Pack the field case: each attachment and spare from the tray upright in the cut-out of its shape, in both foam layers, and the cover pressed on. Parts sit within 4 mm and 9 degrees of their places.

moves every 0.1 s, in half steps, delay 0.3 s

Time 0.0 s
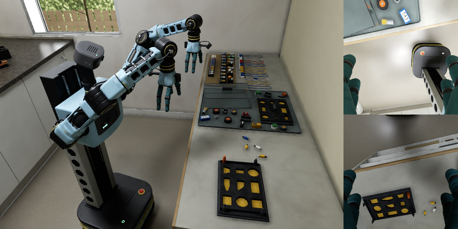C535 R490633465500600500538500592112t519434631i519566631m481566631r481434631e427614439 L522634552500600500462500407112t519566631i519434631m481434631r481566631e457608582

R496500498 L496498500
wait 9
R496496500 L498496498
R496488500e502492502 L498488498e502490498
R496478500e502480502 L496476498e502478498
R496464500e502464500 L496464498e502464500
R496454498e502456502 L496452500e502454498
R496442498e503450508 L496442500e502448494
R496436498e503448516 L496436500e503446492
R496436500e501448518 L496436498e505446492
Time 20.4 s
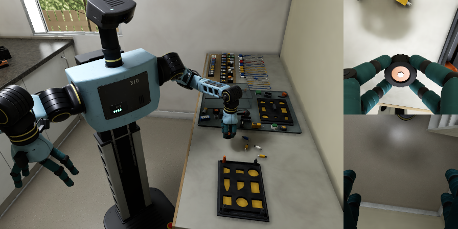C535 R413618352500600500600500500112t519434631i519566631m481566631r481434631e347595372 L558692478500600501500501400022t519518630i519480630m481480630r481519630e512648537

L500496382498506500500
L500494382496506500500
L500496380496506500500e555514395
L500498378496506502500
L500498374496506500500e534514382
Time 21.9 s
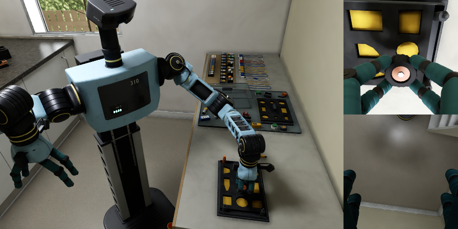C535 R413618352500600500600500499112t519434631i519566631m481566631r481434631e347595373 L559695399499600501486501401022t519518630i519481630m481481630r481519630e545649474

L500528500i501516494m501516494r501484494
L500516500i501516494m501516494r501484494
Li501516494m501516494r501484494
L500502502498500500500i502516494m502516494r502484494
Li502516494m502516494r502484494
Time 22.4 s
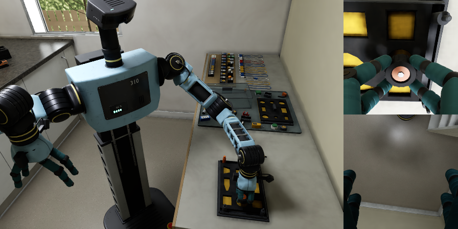C535 R413618352500600500600500500112t519434631i519566631m481566631r481434631e347595373 L559704396500600501485501401022t519518630i519481630m481481630r481519630e543650471

Li502516494m502516494r502484494
L500498502i502516494m502516494r502484494
Li502516494m502516494r502484494
Li502516494m502516494r502484494
L500498504i502516494m502516494r502484494
Li502516494m502516494r502483494
L500498504i502516494m502516494r502483494
Li502516494m502516494r502483494
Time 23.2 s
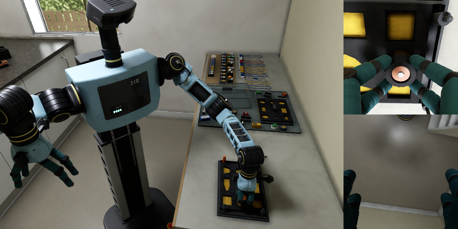C535 R413618352500600500600500500112t519434631i519566631m481566631r481434631e347595373 L559705396500600500485500401022t519518630i519481630m481481630r481519630e543650471

Li502517494m502516494r502484494
Li502517494m502516494r502484494
L500500502i502517494m502516494r502483494
L498504504i502516494m502516494r502483494
L498510504500500498500i502516494m502516494r502483494
L496514504i502517494m502516494r502483494
L498514504i502517494m502516494r502483494
L498512504i502517493m502516493r502483493
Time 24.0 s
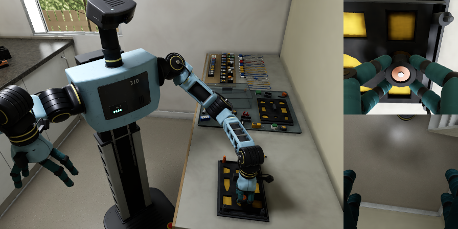C535 R413618352500600500600500500112t519434631i519566631m481566631r481434631e347595373 L559705396500600500486500401022t519518630i519481630m481481630r481519630e543650472

L500510504i502517493m502516493r502483493
L500508502t498492498i502517494m502516494r502483494
L500506502i502516493m502516494r502483493
Li502516493m502516494r502483493
Lt499491497i502516494m502516494r502483493
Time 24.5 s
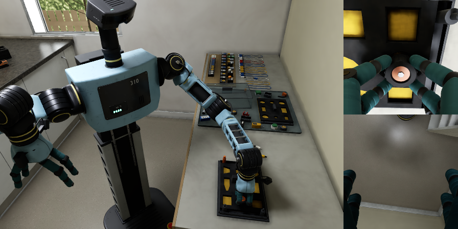C535 R413618352500600500600500500112t519434631i519566631m481566631r481434631e347595373 L559708397501600500486500401022t519518630i519481630m481481630r481519630e542651472

Lt499494498i502510497m502510497r502489496
Li502510497m502510497r502489496
Li502510497m502510497r502489496
Lt500497499i501505498m501505498r501494498
Lt500499500i500501500m500501500r500499500
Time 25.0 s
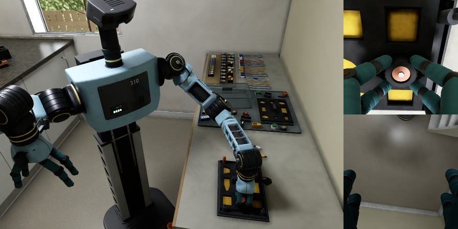C535 R413618352500600500600500500112t519434631i519566631m481566631r481434631e347595373 L559709397501600500485500401022t519519630i519481630m481481630r481519630e542651472

Lt500502500i500498500m500498500r500502500
Lt500504500i500496500m500496500r500504500
Lt500505500i500496500m500496500r500505500
hold
Lm500498500
Lt500502500i500499500
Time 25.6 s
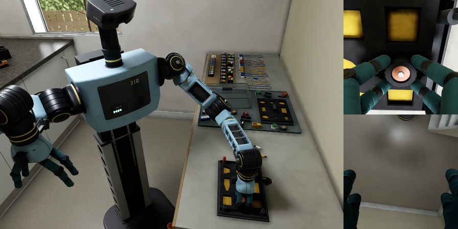C535 R413618352500600500600500500112t519434631i519566631m481566631r481434631e347595373 L559709397501600500486500401027t519521631i519478630m481479630r481522631e542651472

Li500498500m500498500r500501500
Lt499502500r500501500
Li500498501m500498501
Lr500501501
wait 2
L500486502
L500472502
L500452502
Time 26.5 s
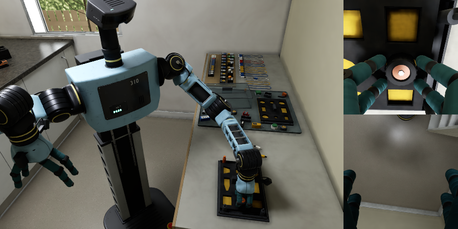C535 R413618352500600500600500500112t519434631i519566631m481566631r481434631e347595373 L559709397501600500486500401037t518527631i519473631m481473631r481527631e542651472

L500438506500498502500
L498430530500492502500
L498434560500484502500
L498454592500476502500
L499474612502472502500
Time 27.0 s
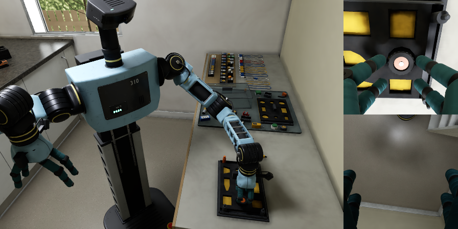C535 R413618352500600500600500500112t519434631i519566631m481566631r481434631e347595373 L559701397501600500486500401038t518527631i519473631m481473631r481527632e544650473

L500490624502468502500e505492613
L500496626502468502500
L500500628502466502500
L500500628502466500500
L499500630502466500500e494428624
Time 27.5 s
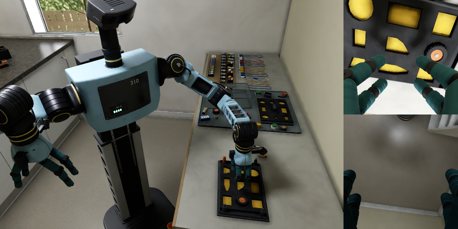C535 R413618352500600500600500500112t519434631i519566631m481566631r481434631e347595373 L559693418500600499505499400038t518527631i519473631m481473631r481527632e547648491

L497500630502468502500
L496500626502468502500e467434610
L494500620502468502500
L494500622502468502500
L498498626504466500500
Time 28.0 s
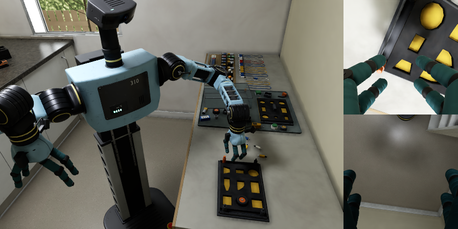C535 R413618352500600501600500500112t519434631i519566631m481566631r481434631e347595373 L558693446500600498530498405038t518527631i519473631m481473631r481527632e546635519

L499500632504466500500
L499500632504466498500e366530553
L499502634504466498500e365528539
L499502634504466498500e368532521
L499502634504466500500e381524512
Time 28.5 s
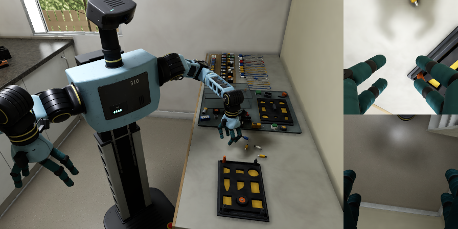C535 R413618352500600500600500499112t519434631i519566631m481566631r481434631e347596372 L558692472500600498553498415038t518527631i519473631m481473631r481527632e525636540

L499502632504466500500e390528497
L497500630504466500500
L496500626504466500500e422508493
L498498626504466500500e437514486
L500498626502466500500
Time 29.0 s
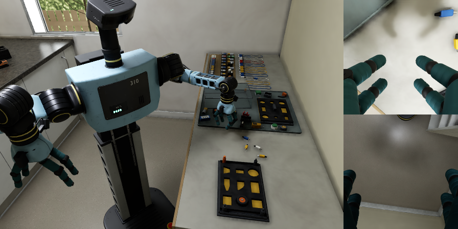C535 R413618352500600500600500500112t519434631i519566631m481566631r481434631e347595372 L558692500500600499572499431038t518527631i519473631m481473631r481527632e497642545

L500500628502466500500e460504491
L497500630502466500500
L495500632502466500500
L493500630502468500500e486490503
L492504622502468500500e495508492
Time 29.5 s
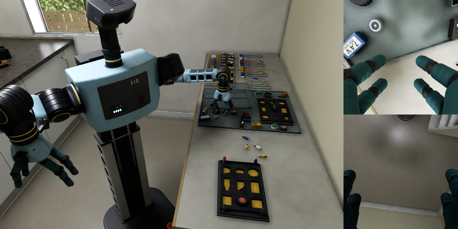C535 R413618352500600500600500500112t519434631i519566631m481566631r481434631e347595372 L558692527500600499587499451038t518527631i519473631m481473631r481527632e483644543

L493512606502472500500e503518488
L497532578502478500500
L499550548502486500500
L500556524
L499552510
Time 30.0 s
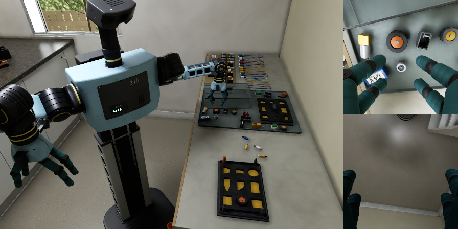C535 R413618353500600500600500500112t519434631i519566631m481566631r481434631e347595372 L556693553500600499596499472038t518527631i519473631m481473631r481527632e481644542

L500540506
L500528502
L500516502
hold
hold
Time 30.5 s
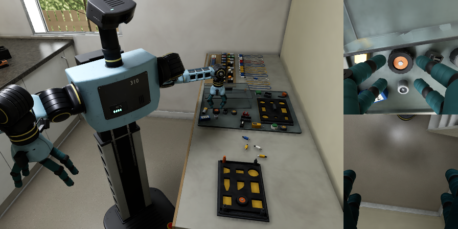C535 R413618353500600500600500500112t519434631i519566631m481566631r481434631e347595372 L556703558500600499597500477038t518527631i519473631m481473631r481527632e482647541

hold
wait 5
L500508498
L500514496
L500522496
L498524498502500500500
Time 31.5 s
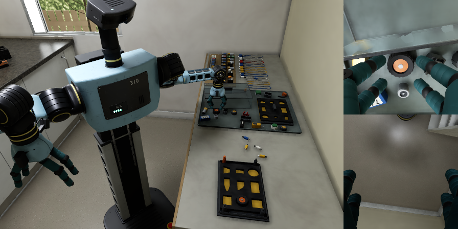C535 R413618353500600500600500500112t519434631i519566631m481566631r481434631e347595372 L556705558500600500597500477038t518527631i519473631m481473631r481527632e482647540

L498524500
L498520500
L500516500
L500512500e501510492
hold
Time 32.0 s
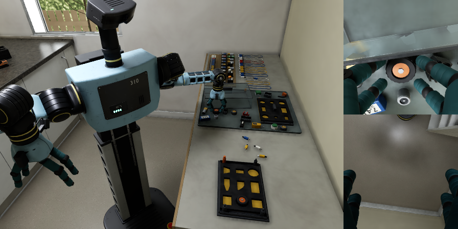C535 R413618353500600500600500500112t519434631i519566631m481566631r481434631e347595372 L556709557500600500597500477038t518527631i519473631m481473631r481527632e482648539

hold
hold
Lt500496501i500506500m500505500r500494500
hold
Lt500496501m500505500r500494500
Lt500497500i500502500r500498500
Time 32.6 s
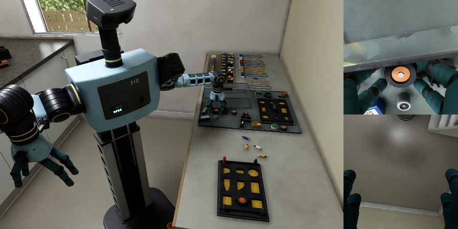C535 R413618353500600500600500500112t519434631i519566631m481566631r481434631e347595372 L556712557500600500597500477038t518527631i519473631m481473631r481527632e483650538

Lt500495498i500508497m500508498r500492497
Lt500490496i500516494m500515495r500484494
Lt500487495i500521492m500520492r500479492
Lt500489496i500519493m500518493r500481493
L500500500
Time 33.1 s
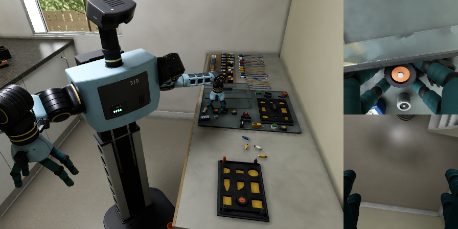C535 R413618353500600500600500500112t519434631i519566631m481566631r481434631e347595372 L556712557500600500597500477027t518522631i519479631m481479631r481521631e483650538

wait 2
L500488500
L500472500
L500448498
L500430496
L503412490
L505406478
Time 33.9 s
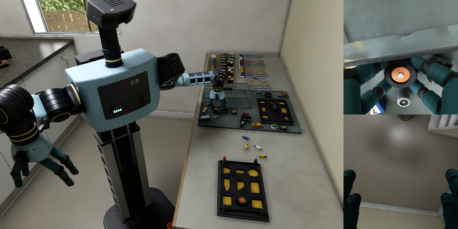C535 R413618353500600500600500500112t519434631i519566631m481566631r481434631e347595372 L556710557500600501597500477024t518520630i519480630m481480630r481519630e482649539

L512422445498502500500e510494507
L518446411498504500500
L522474383
L523490371500506502500
L524498371498506502500e539528483
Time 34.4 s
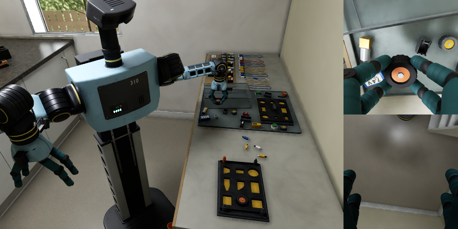C535 R413618353500600500600500500112t519434631i519566631m481566631r481434631e347595372 L558691551501600501597499476023t519520630i519480630m481481630r481519630e482645542

L524500373498506502500
L526498371498506500500e555516490
L525498369e562502498
L525498369498506500500e574490505
L523500369e582488501
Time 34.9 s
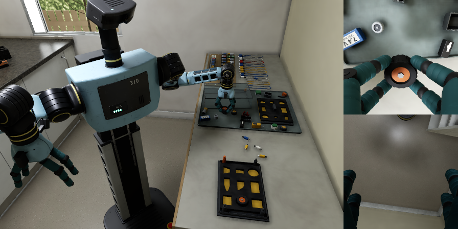C535 R413618352500600500600500500112t519434631i519566631m481566631r481434631e347595372 L563689524500600501596500472023t519520630i519480630m481481630r481519630e489649539

L524502371498506500500e592482498
L524502371496506500500e601480491
L524500373496506500500e607470485
L522498375496504500500e610466475
L522498375498504500500
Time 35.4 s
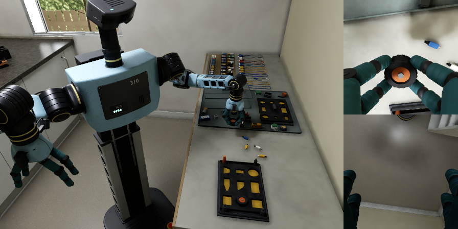C535 R413618352500600500600500500112t519434631i519566631m481566631r481434631e347595372 L569689496500600501595500468023t519520630i519480630m481481630r481519630e505648539

L522500375498506500500
L522500373496506500500
L520500375496506500500
L520498373496504500500e578492409
L522500375496504500500
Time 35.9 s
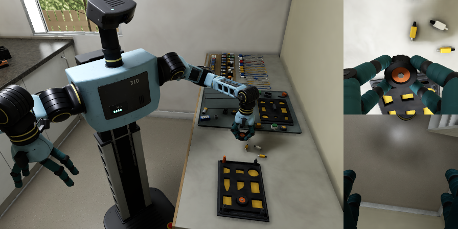C535 R413618352500600500600500500112t519434631i519566631m481566631r481434631e347595372 L574689468500600501593501464023t519520630i519481630m481481630r481519630e530642532

L522510381496504500500
L519522397496504498500
L513544427t500491498i501518493m501517493r501482493
L507558456
L501562482
